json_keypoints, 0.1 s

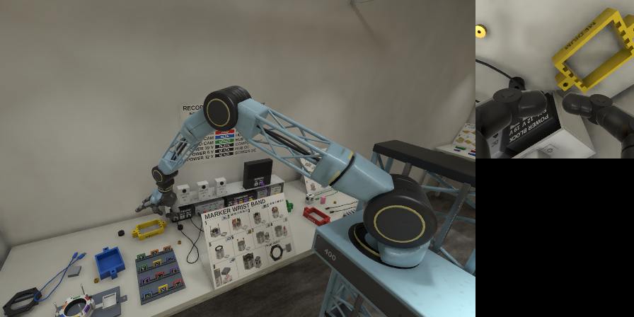R 469 -762 922, 4 -24 -97, 75 -63 19, 15, tips 0 -20 158, 30 124 157, 0 18 160, -30 125 156. Base. Camera 619 217 1636, -45 -80 -39, -88 47 5
{"arm": {"points": [464.4, -732.5, 1038.3, 455.7, -750.5, 918.7, 481.8, -772.5, 925.1], "thumb": [0.0, -20.2, 157.9], "index": [30.3, 124.5, 156.7], "middle": [0.0, 17.8, 160.2], "ring": [-30.3, 124.5, 156.5]}, "base": [0.0, 0.0, 0.000]}

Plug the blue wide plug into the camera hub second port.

{"arm": {"points": [465.9, -732.3, 1037.7, 456.7, -750.3, 918.1, 483.0, -772.4, 924.5], "thumb": [0.0, -20.6, 157.7], "index": [30.3, 124.9, 156.5], "middle": [0.0, 18.5, 160.1], "ring": [-30.3, 125.3, 156.0]}, "base": [38.3, 0.0, -0.001]}
